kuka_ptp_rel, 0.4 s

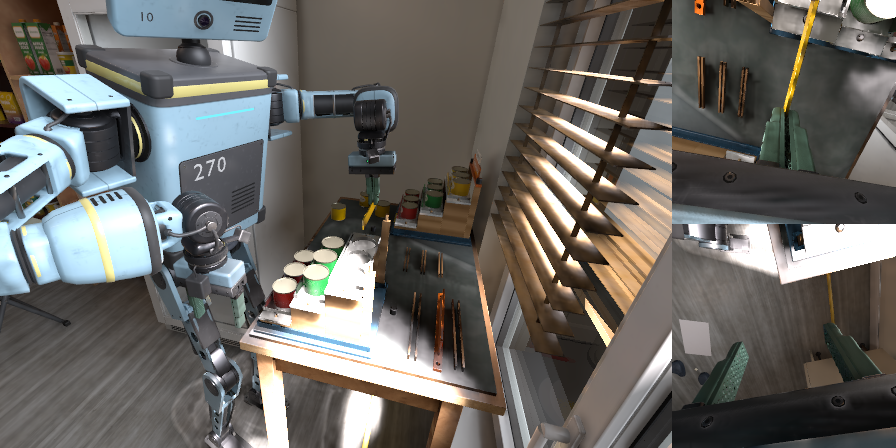R joints 83 63 -89 137 73 -85 -30, 298 -246 108, 0 1 -100, 97 25 0, 77. L joints 104 45 -89 119 86 -90 -3, 413 182 217, 11 0 -99, -97 -24 -11, 2. Torso joints 501. Base. Camera 720 -542 551, -44 77 -46, 86 51 2

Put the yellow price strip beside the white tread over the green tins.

R: PTP_REL {A1 -0.13, A2 -0.10, A3 -0.11, A4 -0.05, A5 -0.09, A6 0.03, A7 0.07}
L: PTP_REL {A1 0.90, A2 -18.77, A3 -1.94, A4 -6.02, A5 -5.17, A6 1.39, A7 13.65}
L: GRIP(0.3)
